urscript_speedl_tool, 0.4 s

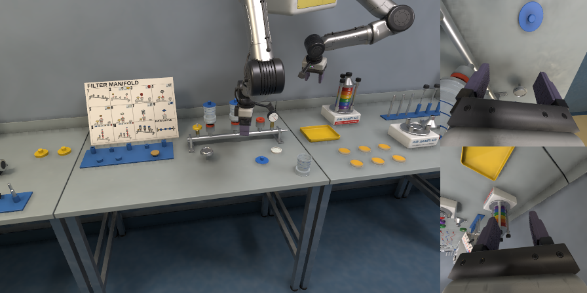R 431 445 1331, 23 91 35, -84 0 55, 53. L 101 587 1109, 0 100 0, -18 0 -98, 81. Base. Camera 732, -1 52 85, 100 1 0

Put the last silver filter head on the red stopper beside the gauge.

speedl(in_tool([0.000, 0.000, 0.000, 0.00, 0.00, 0.00]), a=5) # right
rq_move(110) # right
speedl(in_tool([-0.186, 0.082, 0.034, 0.00, 0.00, 0.00]), a=5) # left
rq_move(22) # left
set_base([0.000, 0.000, 0.000])
